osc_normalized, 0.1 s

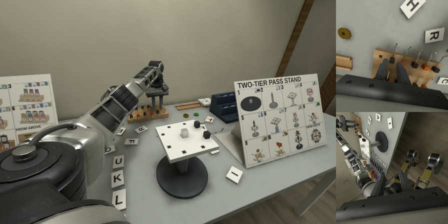R 304 -108 1012, -17 68 -71, 18 -68 -71, 36. L 491 588 825, 0 0 -100, -92 40 0, 26. Base. Head 48 29. Camera 101 68 1156, 58 65 -49, 74 -67 0

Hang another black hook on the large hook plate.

[0.000, 0.000, 0.000, 0.000, 0.000, 0.000, 0.35, 0.000, 0.000, -0.019, 0.000, 0.000, 0.000, 0.53, 0.000, 0.000, 0.000, 0.000, 0.000]
